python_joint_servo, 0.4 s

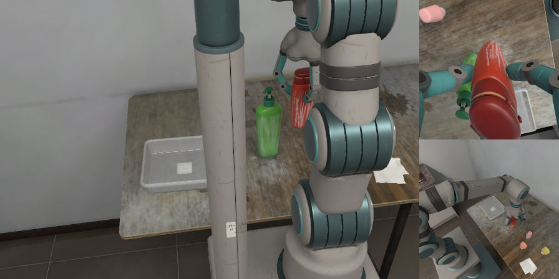R joints 2 -5 13 104 0 69 -130, 471 -80 282, 0 1 -100, -62 79 0, 41, tips 0 -29 178, 29 18 178, -25 14 177. Camera -463 229 902, 78 -5 -62, -11 -99 -6
arm.servo_j([0.029, -0.093, 0.221, 1.808, 0.007, 1.204, -2.268])
arm.gripper.move(0.041)
arm.move_thumb(0.000, -0.029, 0.178)
arm.move_index(0.029, 0.018, 0.178)
arm.move_middle(-0.025, 0.014, 0.177)

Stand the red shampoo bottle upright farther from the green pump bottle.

arm.servo_j([0.106, 0.158, 0.170, 1.509, 0.001, 1.305, -2.342])
arm.gripper.move(0.026)
arm.move_thumb(0.000, -0.018, 0.174)
arm.move_index(0.015, 0.005, 0.171)
arm.move_middle(-0.016, 0.011, 0.173)
